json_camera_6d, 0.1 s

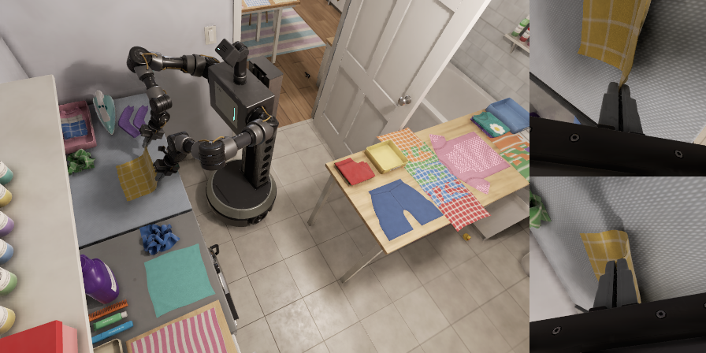R -643 -167 1611, -55 70 46, 67 4 74, 2. L -535 9 1503, -61 60 52, 67 4 74, 2. Base. Camera 2238, 9 -56 -83
{"right": {"position": [-0.643, -0.167, 1.611], "rotation": [-0.495, -0.717, 0.491, 0.672, 0.042, 0.740], "gripper": 0.002}, "left": {"position": [-0.535, 0.009, 1.503], "rotation": [-0.430, -0.796, 0.426, 0.669, 0.035, 0.742], "gripper": 0.002}, "base": [0.000, 0.000, 0.000]}

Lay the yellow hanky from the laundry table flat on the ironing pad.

{"right": {"position": [-0.629, -0.162, 1.633], "rotation": [-0.503, -0.713, 0.488, 0.667, 0.037, 0.744], "gripper": 0.003}, "left": {"position": [-0.520, 0.015, 1.525], "rotation": [-0.430, -0.796, 0.426, 0.670, 0.035, 0.742], "gripper": 0.003}, "base": [0.000, 0.000, 0.000]}
